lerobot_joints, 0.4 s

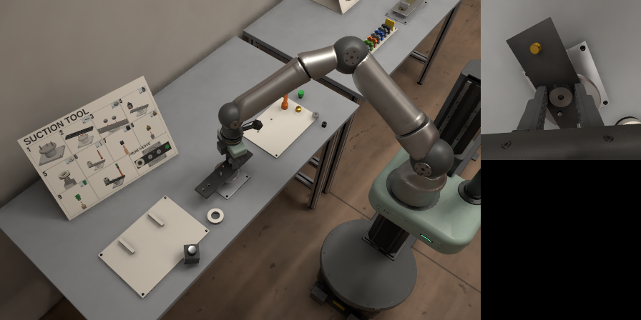R joints 89 51 46 88 -41 59 -11, 339 -497 79, 0 0 -100, 34 94 0, 32. Torso joints 493. Base. Camera 971 69 1249, -45 -38 -81, -66 75 1
{"j1.pos": 88.6, "j2.pos": 50.7, "j3.pos": 46.3, "j4.pos": 88.4, "j5.pos": -40.8, "j6.pos": 59.1, "j7.pos": -11.0, "grip.pos": 29, "t1.pos": 493.4, "forward.pos": 0.0, "left.pos": 0.0, "turn_left.pos": 0.0}

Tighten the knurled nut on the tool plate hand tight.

{"j1.pos": 93.4, "j2.pos": 55.7, "j3.pos": 55.9, "j4.pos": 88.4, "j5.pos": -50.0, "j6.pos": 63.6, "j7.pos": -56.8, "grip.pos": 29, "t1.pos": 493.7, "forward.pos": -0.2, "left.pos": 0.0, "turn_left.pos": 0.0}
